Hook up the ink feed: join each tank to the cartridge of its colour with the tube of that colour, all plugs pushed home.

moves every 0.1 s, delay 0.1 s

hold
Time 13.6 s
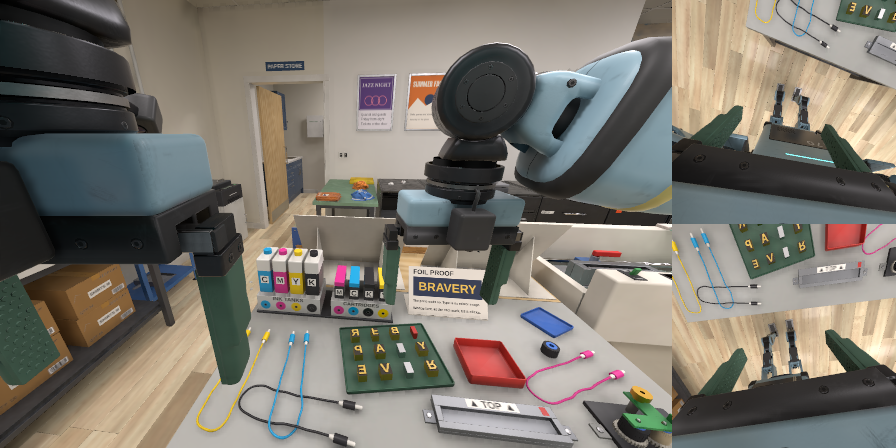C520 R531545312500600500600500500110e599515285 L470530277500600500600500500110e403513285 E500521

E500502
E500506
E500508
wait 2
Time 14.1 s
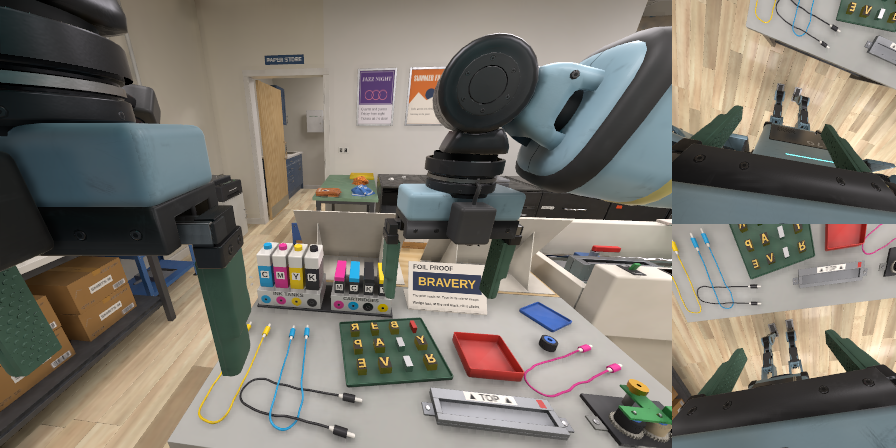C521 R531544312500600500600500500110e599515285 L470530277500600500600500500110e403512285 E500522

hold
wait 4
B502501499
B511506496
B523514491
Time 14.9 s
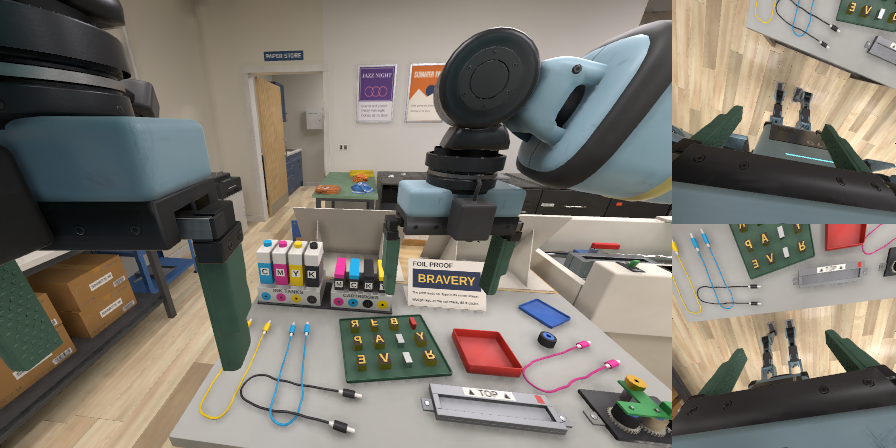C521 R531544312500600500600500500110e599515285 L470530277500600500600500500110e402512285 E500522

B536521486
B545526482
B550529481
B551530480
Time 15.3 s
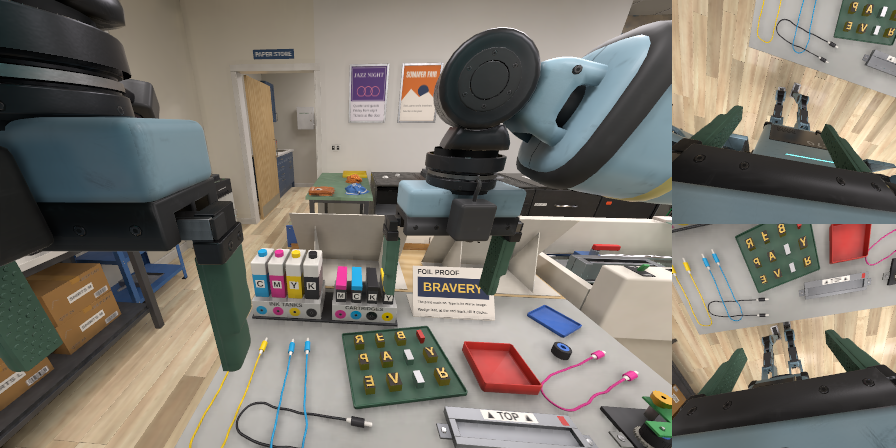C521 R531544312500600500600500500110e600515283 L470530277500600500600500500110e404512281 E500522

B548528481
B542524484
B532518488
B520511492
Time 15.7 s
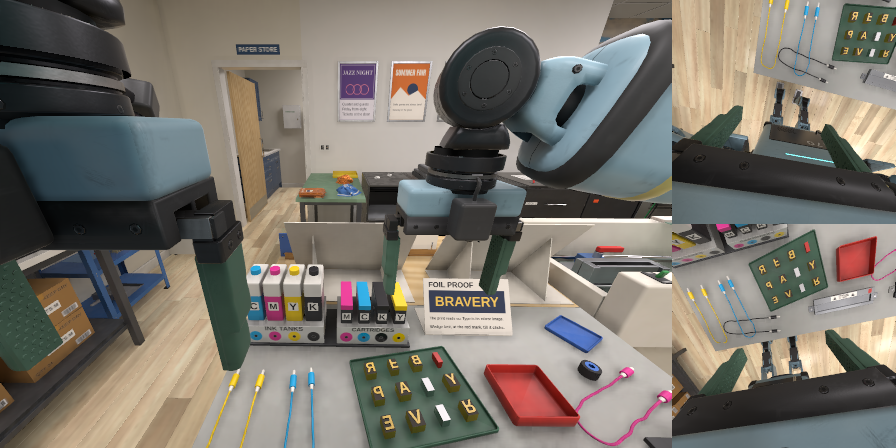C522 R531544312500600500600500500110e600515283 L470530277500600500600500500110e404512282 E500522

hold
hold
hold
hold
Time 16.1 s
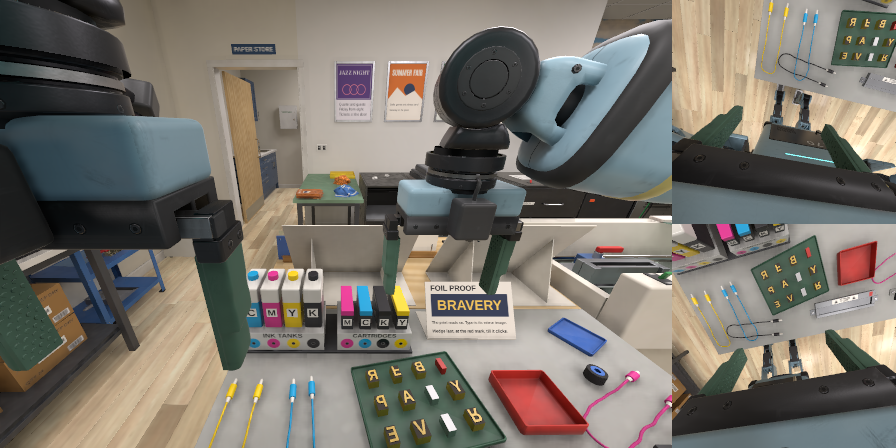C521 R531544312500600500600500500110e599515286 L470530277500600500600500500110e402512285 E500522

hold
hold
hold
hold
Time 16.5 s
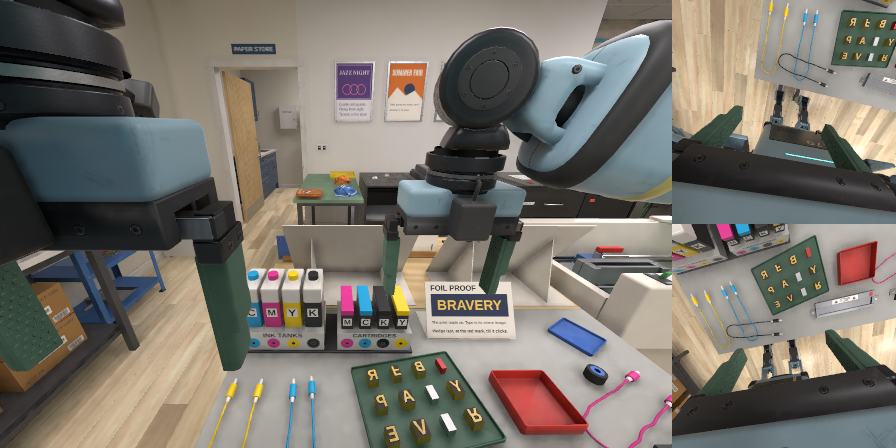C522 R531544312500600500600500500110e599515285 L470530277500600500600500500110e403512284 E500522

R497503501501500500460 L496501501501500500460
R494508504502499500460e498496499 L490502503501500500460e490502495
R490513505503499500460e497493498 L484504505501500500460e483502491
R486515504505499500460 L480505506503500500460
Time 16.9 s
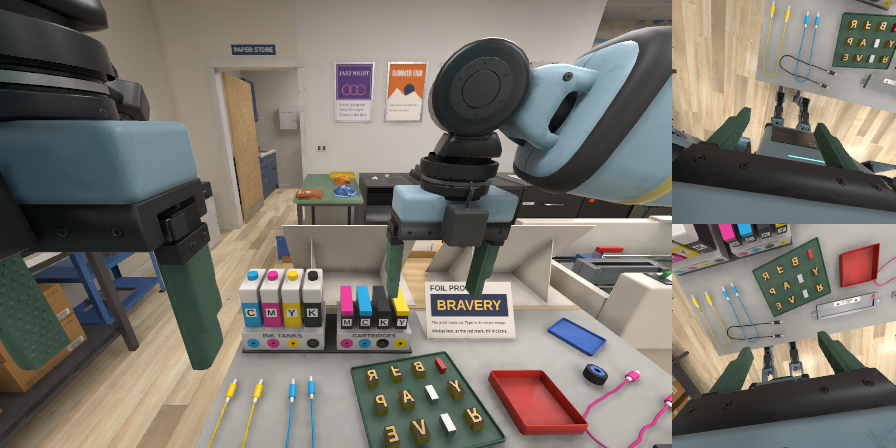C521 R529546313500600502600500501083e598514284 L467530278500600501600500500081e401512283 E500522

R483518505506499501460 L475507508504500500460e472503483
R481525507507499501472 L471511511504500500473e465502475
R477529509508498501500 L466513513505500500500e462501467
R474533510509497501500 L463515514506500500500e461503463
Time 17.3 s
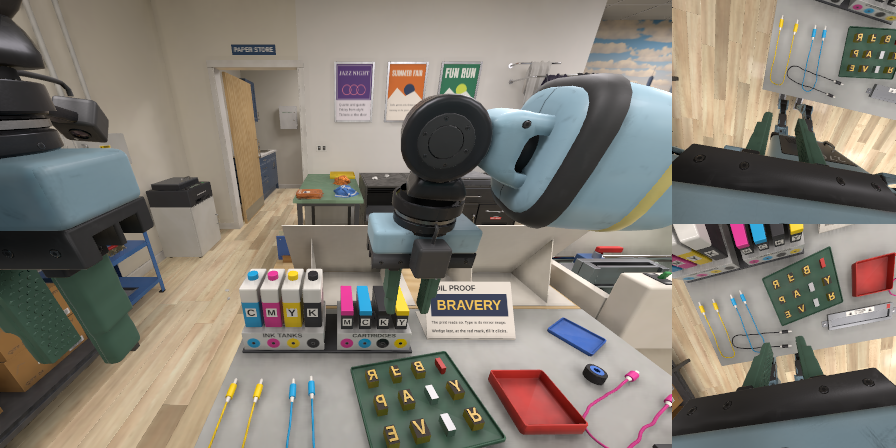C521 R522556315499599512600501502033e595515287 L456534282500600507600500500033e389514277 E500522

R473536510509498500500 L463519516507500500500e464511467
R473534510510498501500e482514514 L465521517508500500500
R475536510509498501500 L467526519508500500500
R476535511509498501500 L470527520508500500500e475528480
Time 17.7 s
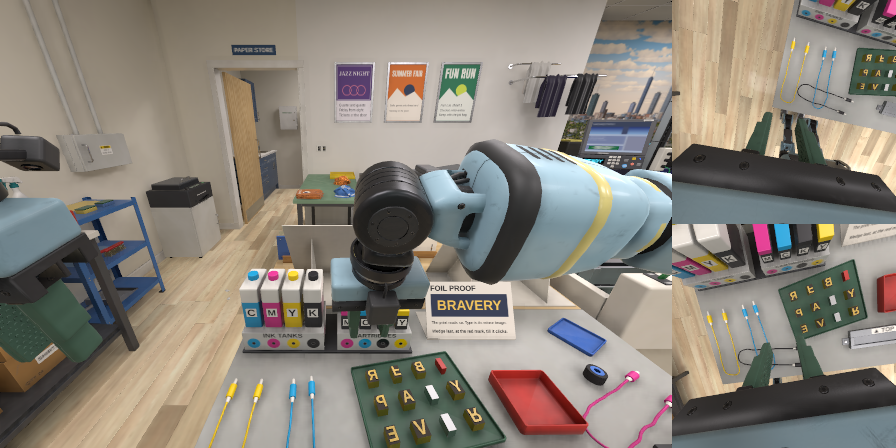C521 R510571320498597525600501506033e588519292 L440543289500599517600500500033e374518263 E500522

R475533510509498501500 L472527520509500501500
R475537508508497501500 L474530520509500501500
R477539510508498501500 L477533521508500500500
R479537512508498501500 L481534522509500500500
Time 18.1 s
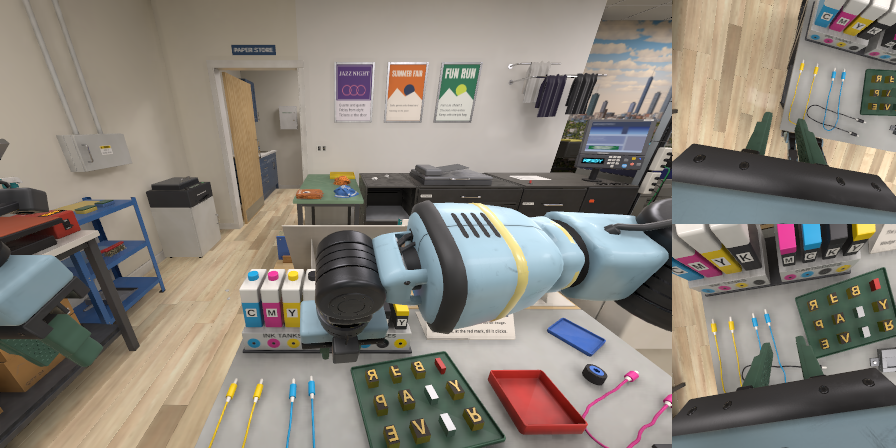C521 R500587324496593536600501509033e580526297 L428556298500596529600500500033e364531255 E500522

R481538510507498500500 L484536521509500500500
R482539507507498500500e479519507 L487535520509500500500
R484535505506499501500 L490532518508500500500
R487530505504499501500 L494528516507500500500
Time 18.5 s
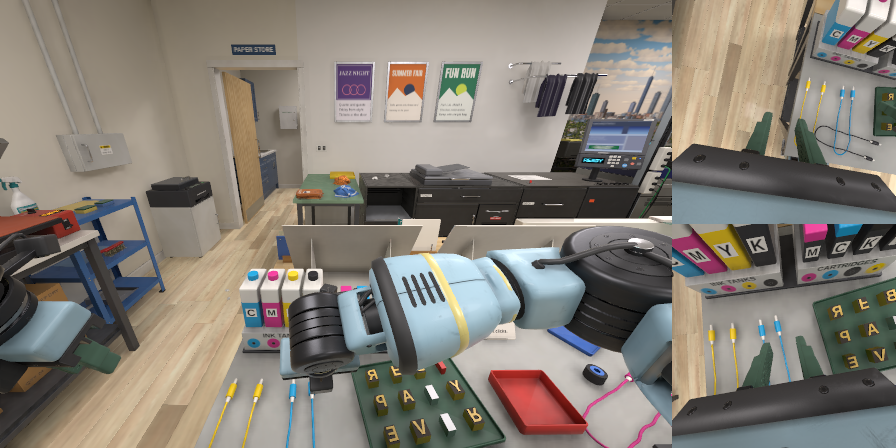C521 R491603328495589546599500512033e570535301 L422571307500591541600500500033e358541247 E500522

R491525505503499500500 L497524514506500500500
R495522505502500500500 L499521511505500500500
R497518502 L499517507504500500500
R498513501e497505501 L498512505503500500500
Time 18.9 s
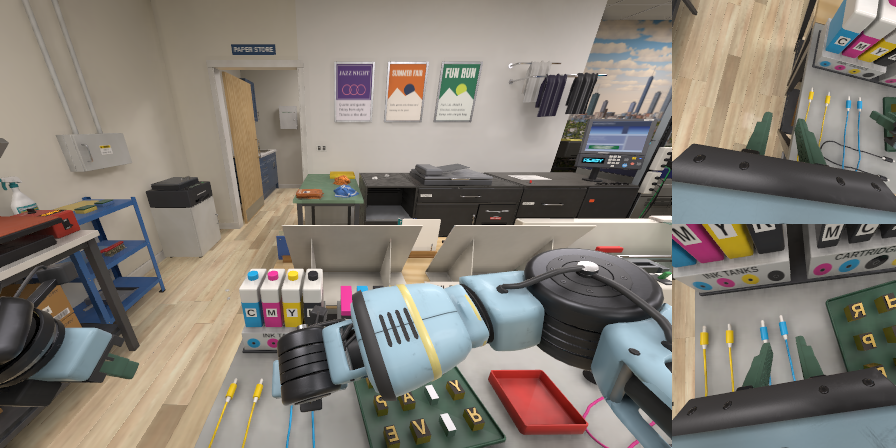C521 R488614330494587549599500512033e565542302 L420581312500588548600500500033e357546244 E500522

R499506500 L498506503
R500502500501500500500
L500500500
hold
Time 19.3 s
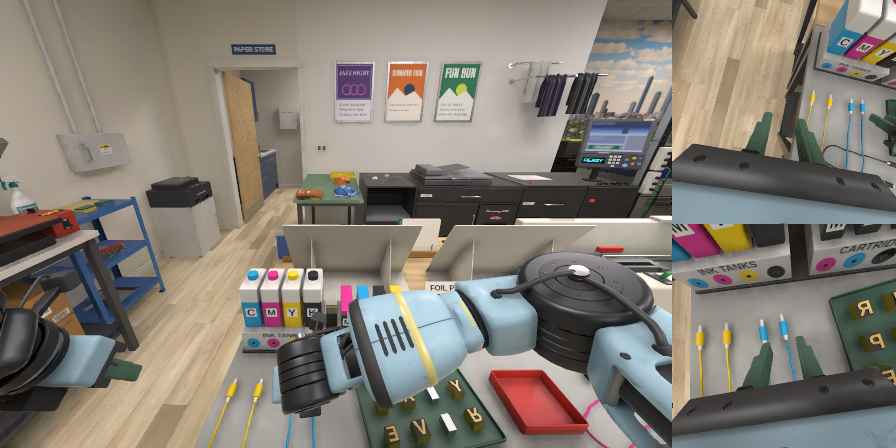C521 R488616330494586550599500512033e564543302 L420583313500587550600501500033e357547243 E500522

hold
R500500500
R500502501
R499506504
R498512506
R498518509
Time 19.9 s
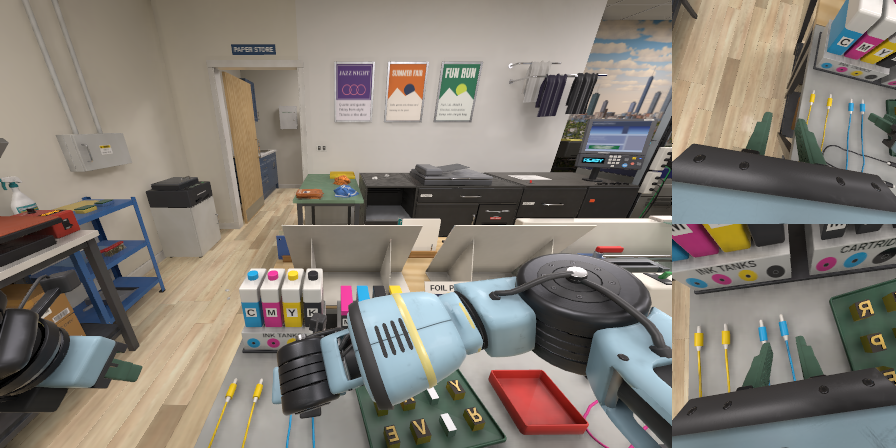C521 R487617331494586550599500512033e563544302 L420583313500587550600501500033e357547243 E500522

R498521511
R499522513
R499520512e496511500
R499515509
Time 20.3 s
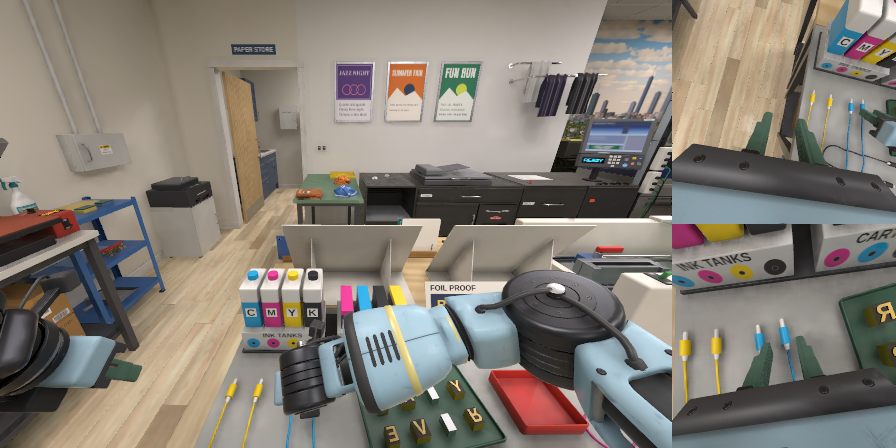C521 R487626335494587550599500512033e562550303 L420583313500587550600501500033e357547243 E500522

R499509505
hold
hold
R500500500
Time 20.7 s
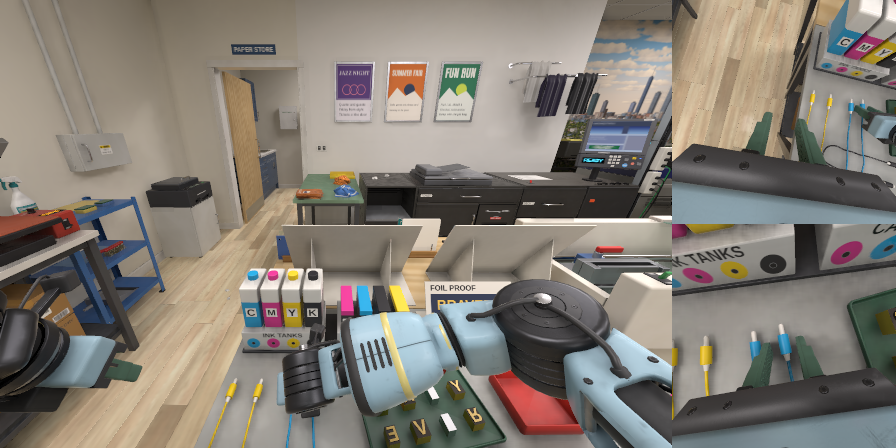C521 R486630338494586550599500512033e560553303 L420583313500587550600501500033e357547243 E500522

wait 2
R501500501
R501501502
R501501502
hold
R501500501
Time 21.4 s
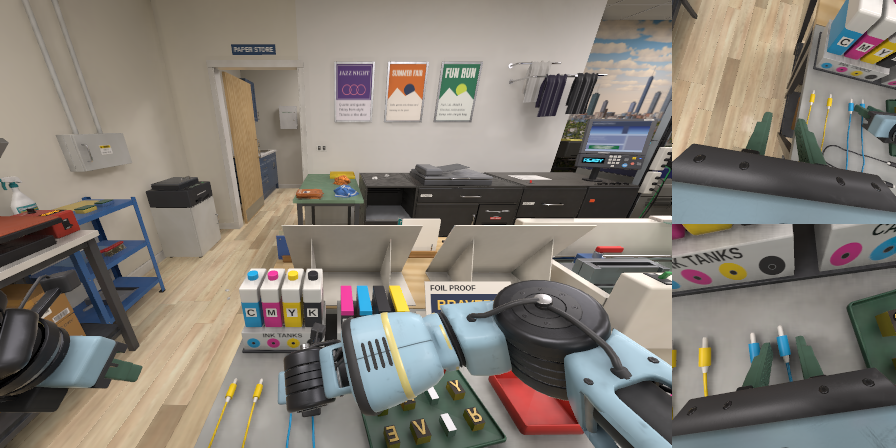C521 R487630338494586550599500512033e561553303 L420583313500587550600501500033e357547243 E500522

hold
R500500500
hold
R499500500499500500467
hold
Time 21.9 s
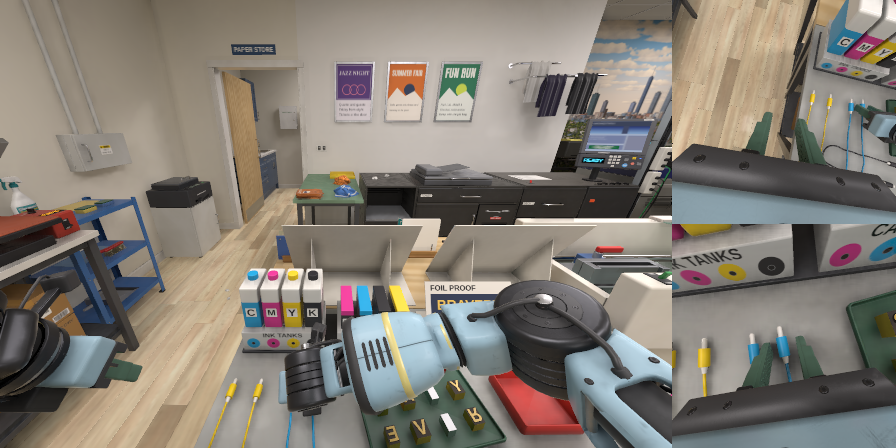C521 R487630339494586550599500512033e561553303 L420583313500587550600501500033e357547243 E500522

R500500500
hold
hold
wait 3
R501496500
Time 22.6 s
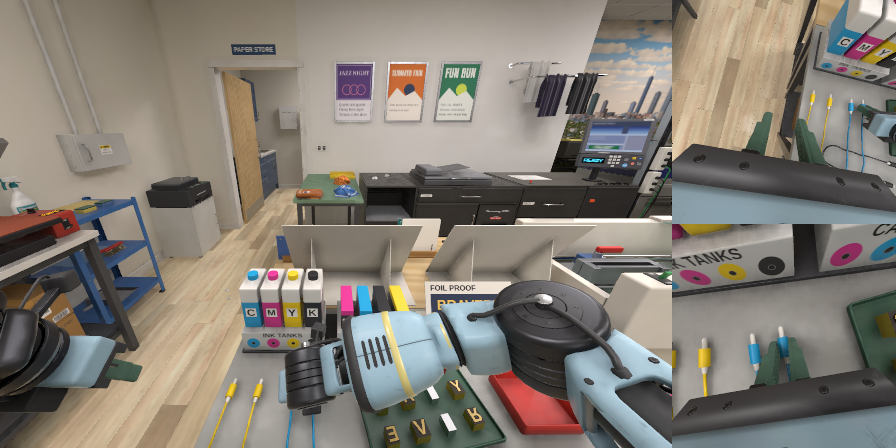C521 R487630339494587549599500512014e561553303 L420583313500587550600501500033e357547243 E500522

R501492500
R502488501
R503485501
R505481502
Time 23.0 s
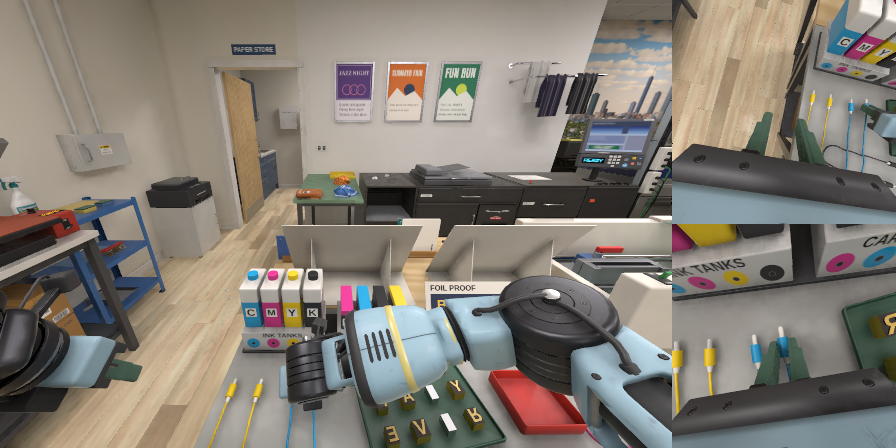C521 R487627339494587549599500512014e562551303 L420583313500587550600500500033e357547243 E500522

R509479504500501500500e509484499
R515479507500502500500
R521481509499503500500
R526486511499503500500
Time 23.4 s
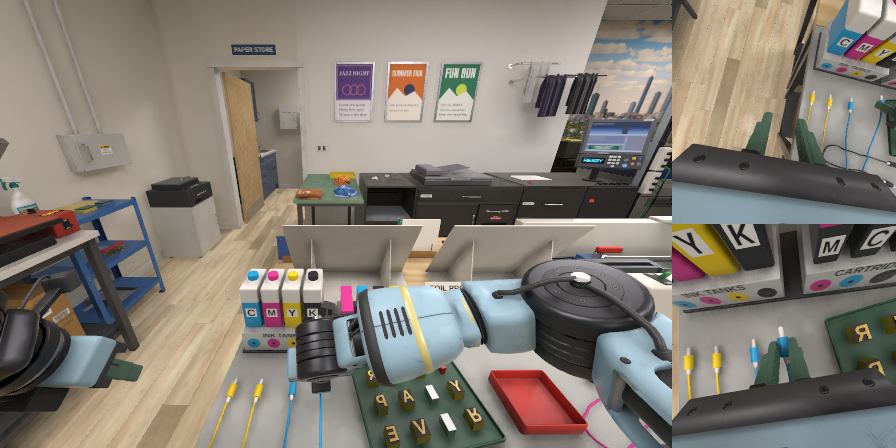C521 R492618341495587549599500510014e566546303 L420584313500587550600500500033e357547243 E500522

R529489512499503500500
R530493512499503500500e524493496
R531497513499504500500
R531503513499504500500
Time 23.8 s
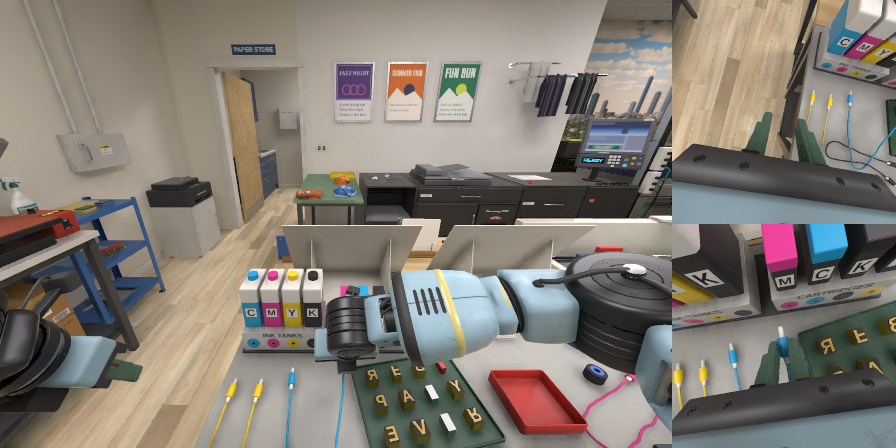C521 R505614346497588548600501506014e576542301 L420584313500587550600500500033e357547243 E500522

R529508512499503500500
R523512511500503500500
R516515509e506505499
R509515506500501499500
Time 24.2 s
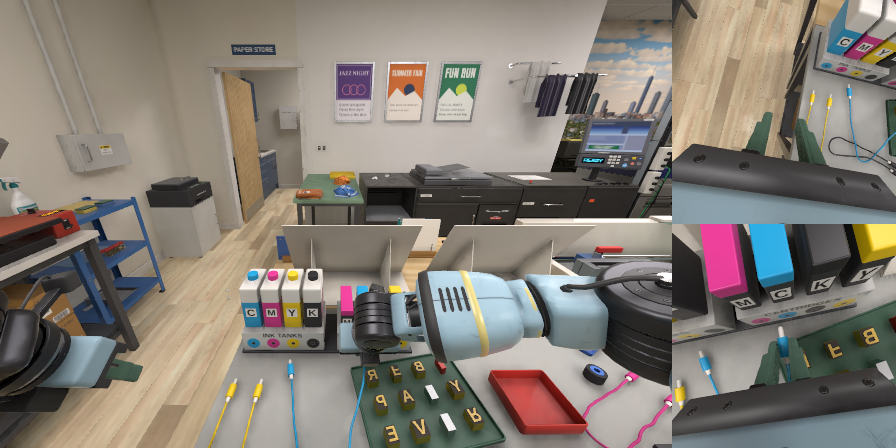C521 R516618351499588547600501501014e584544300 L420584313500587550600501500033e356547243 E500522

R505513505
R503512503
R502509502
R500504501
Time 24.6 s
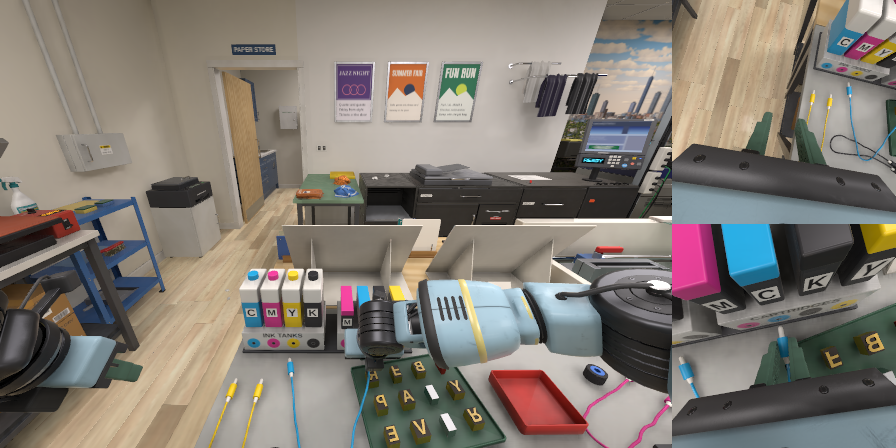C521 R518623353500588547600500500014e585547300 L420584313500587550600501500033e357547243 E500522

hold
hold
R500500500
hold
R499501502
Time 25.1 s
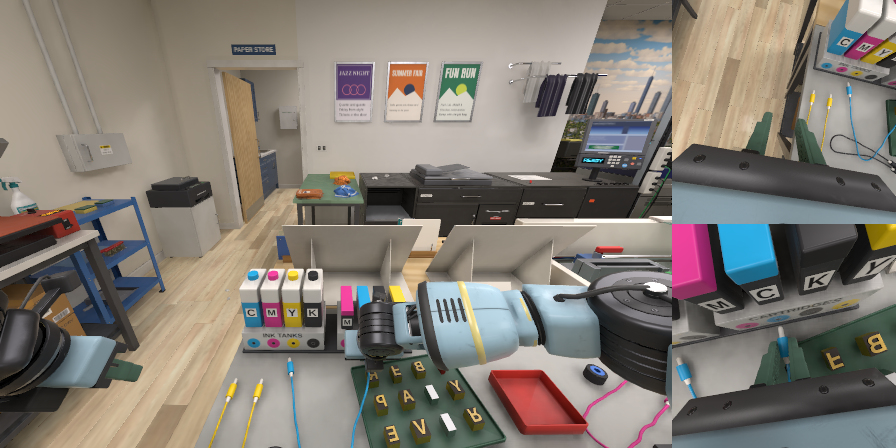C521 R518624353500588547600500500014e585548300 L420584313500587550600501500033e357547243 E500522

R499501503
R499501504
R499501504
R499501503
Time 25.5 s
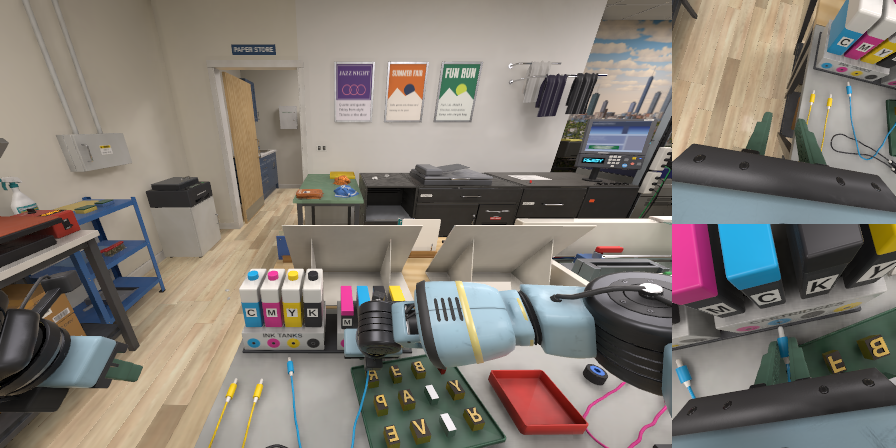C521 R518624355500588547600500500014e584548300 L420584313500587550600501500033e357547243 E500522

R500500502
R500500503
R500500504
R500500503
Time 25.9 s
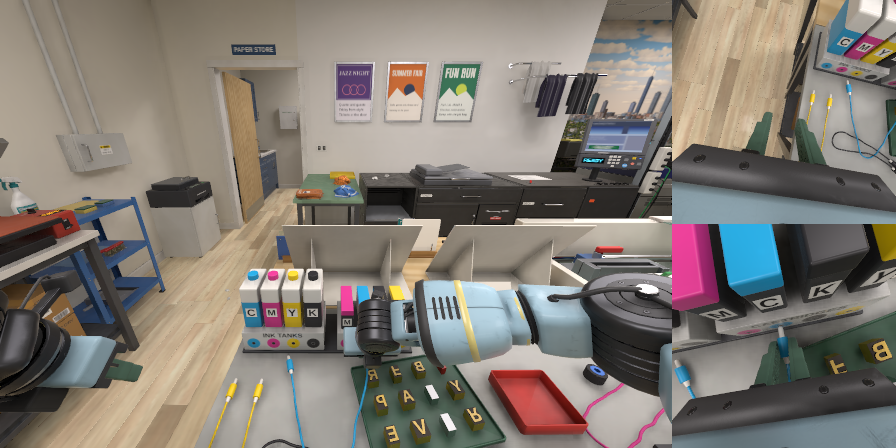C521 R518625356500588547600500500014e583548300 L420584313500587550600501500033e357547243 E500522

R500499503
R500500503
R499501504
R499501504
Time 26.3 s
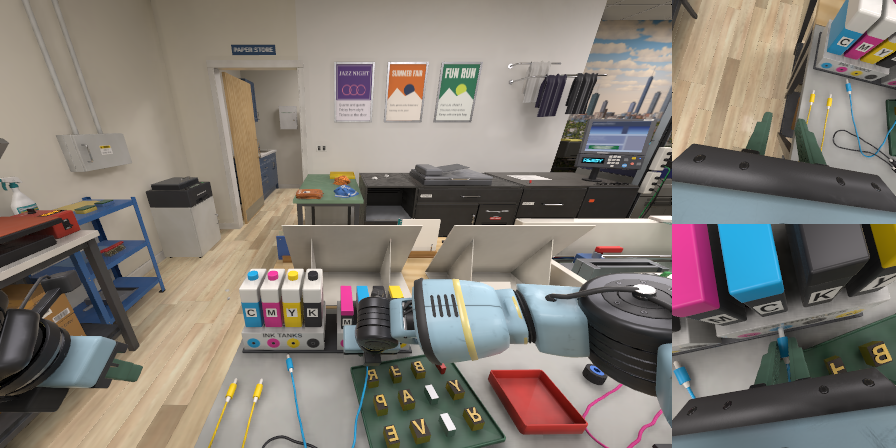C521 R518624357500588547600500500014e583549300 L420583313500587550600501500033e357547243 E500522

R499501500
hold
hold
hold
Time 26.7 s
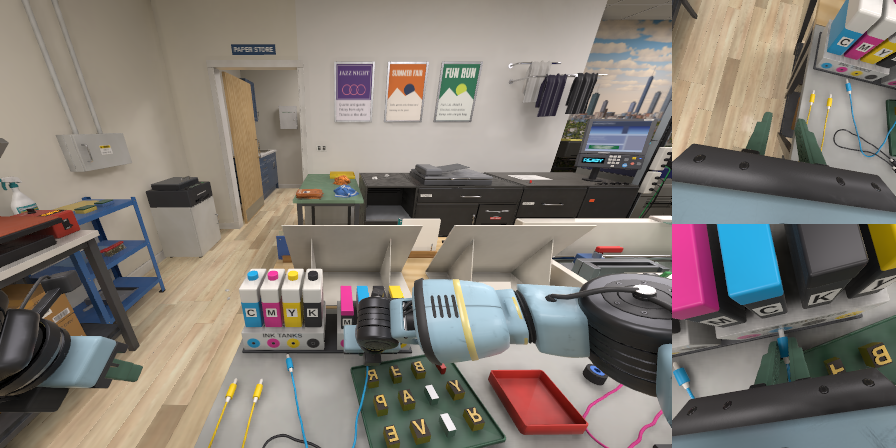C521 R518624357500588548600500500014e583549300 L420584313500587550600501500033e357547243 E500522

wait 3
R499500500
R499500501
R499500502
R499500503
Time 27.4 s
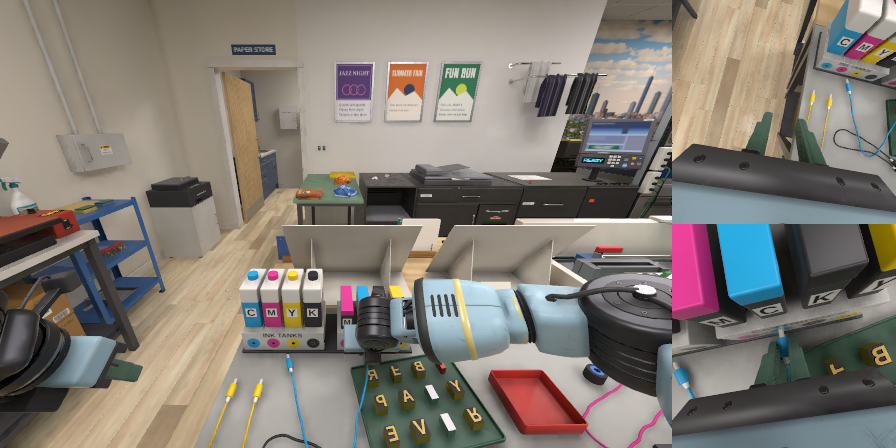C521 R518624357500588547600500500014e583549300 L420584313500587550600501500033e357547243 E500522

R498500504
R498500505
R498500505
R498500504
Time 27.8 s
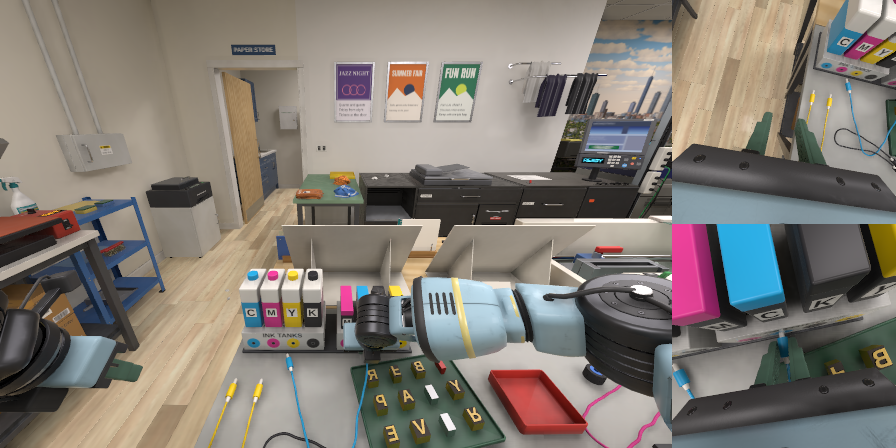C521 R518624358501588547600500500014e582549301 L420583313500587550600501500033e357547243 E500522

R498500505
R498500507
R498500507
R498500507
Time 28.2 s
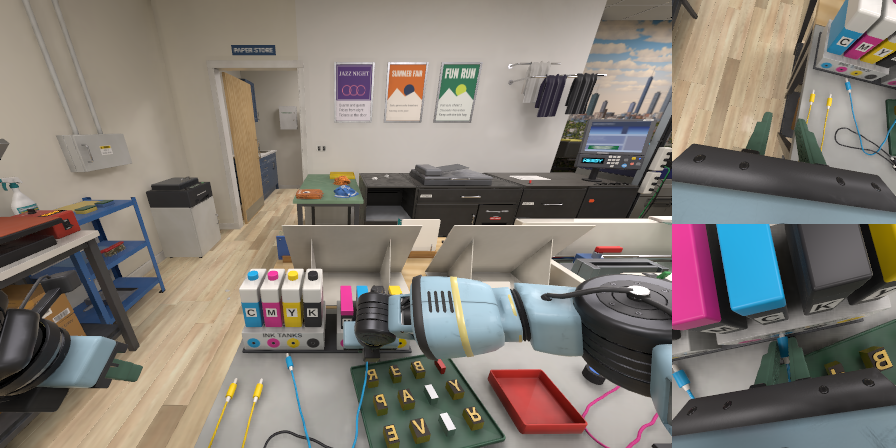C521 R518624359501589546600499500014e582549301 L420583313500586550600501500033e356547243 E500522

hold
hold
hold
hold
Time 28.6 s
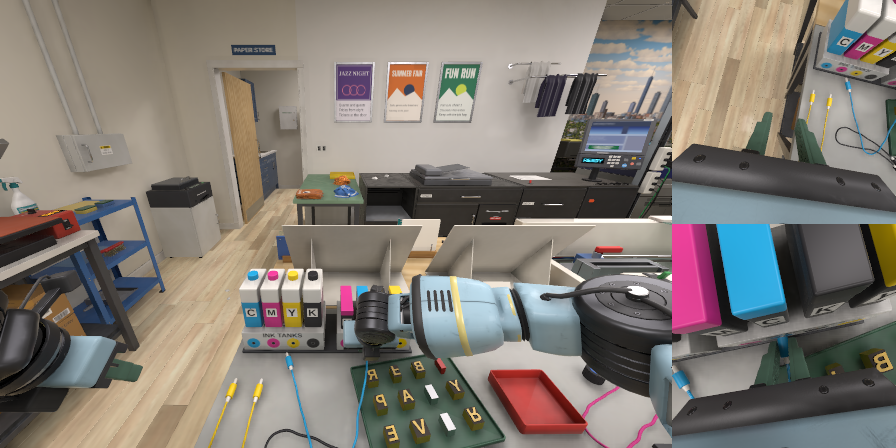C521 R518624360501588547600499500014e582549301 L420583313500586550600501500033e357547243 E500522

R498500503
R499500501
R499500500
R499500499
hold
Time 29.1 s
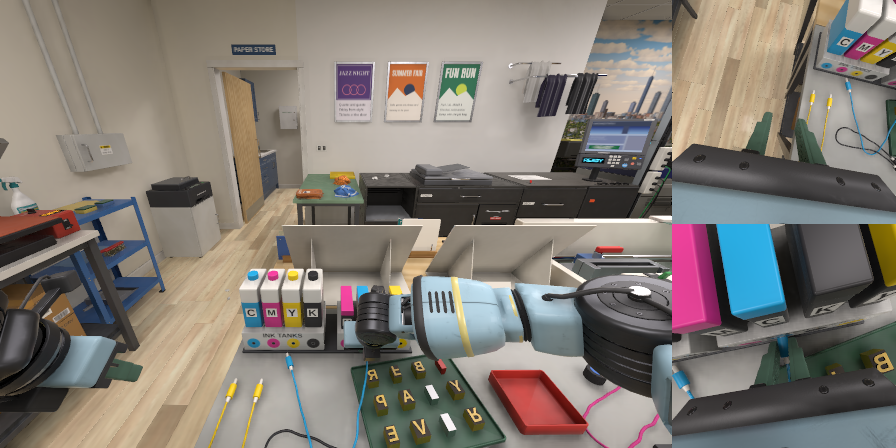C521 R518624359500588547600500500014e582549300 L420584313500587550600501500033e357547243 E500522

hold
hold
R499500498
hold
hold
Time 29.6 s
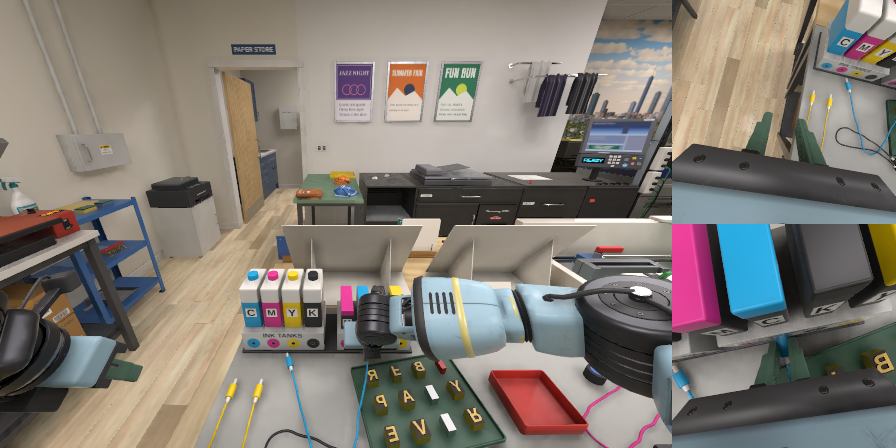C521 R518624359500588548600500500014e582549300 L420584313500587550600501500033e357547243 E500522

R500500500500500500500
hold
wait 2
R500500500500500500518
hold
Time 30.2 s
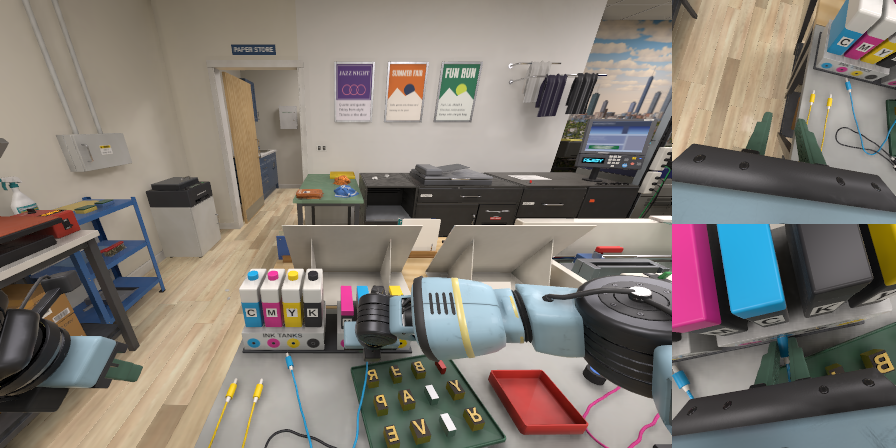C521 R518624359500588548600500500014e582550300 L420584313500587550600501500033e357547243 E500522

hold
hold
hold
hold
R499496496
